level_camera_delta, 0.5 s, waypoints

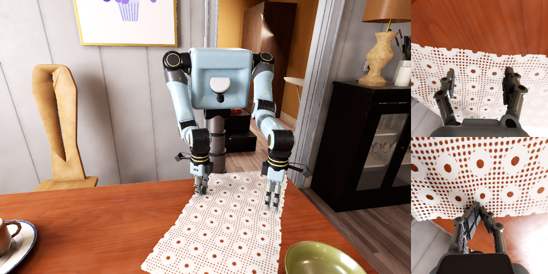R -13 518 690, 1 100 2, -42 2 -91, 0. L 241 493 619, 0 100 1, -33 1 -94, 94. Camera 527, 1 38 92, 100 -2 0

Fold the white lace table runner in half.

R500501500500500500501 L518533507500509500500
